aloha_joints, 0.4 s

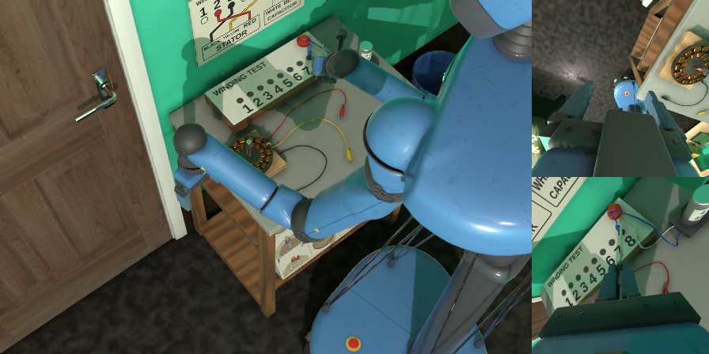R joints -5 2 95 -22 -64 -122, 572 -245 135, 56 -28 -78, -68 -70 -23, 11. L joints 10 18 95 0 -113 -10, 528 296 203, 0 0 -100, 0 -100 0, 94. Torso joints 776. Base. Camera -153 822 1675, 34 -39 -86, -76 -65 -1
[0.177, 0.318, 1.652, 0.000, -1.969, -0.177, 1.00, -0.090, 0.031, 1.656, -0.376, -1.117, -2.138, 0.11, 0.776, 0.000, 0.000, 0.000]

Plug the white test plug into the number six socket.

[0.177, 0.317, 1.652, 0.000, -1.969, -0.177, 1.00, -0.129, 0.103, 1.363, -0.792, -0.668, -2.053, 0.00, 0.776, 0.000, 0.000, 0.000]
